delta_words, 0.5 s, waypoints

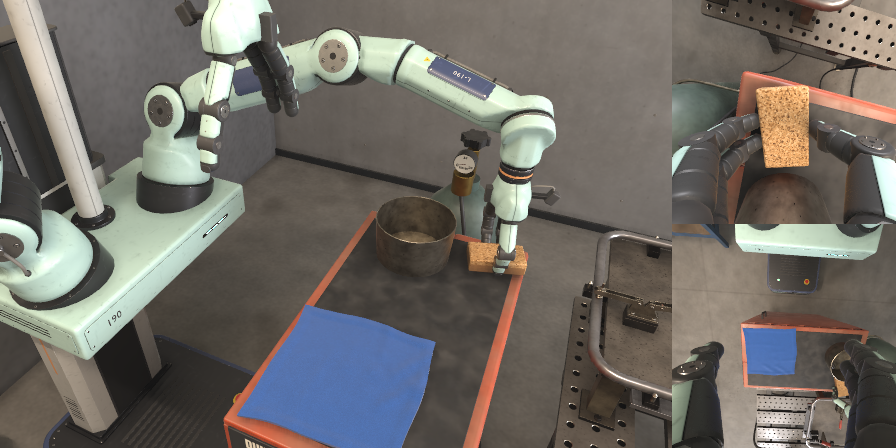R -117 319 655, 0 100 0, 42 0 91, 152, tips 0 -92 177, 15 90 178, -15 90 178. L 325 670 814, 0 100 0, -12 0 -99, 58, tips 0 42 177, 15 -39 178, -15 -39 178. Camera 701, 0 59 80, 100 0 0

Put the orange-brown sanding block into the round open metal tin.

R left 1 away 1 L left 8 up 50 away 2 close 17t500478495i500516497m500516497
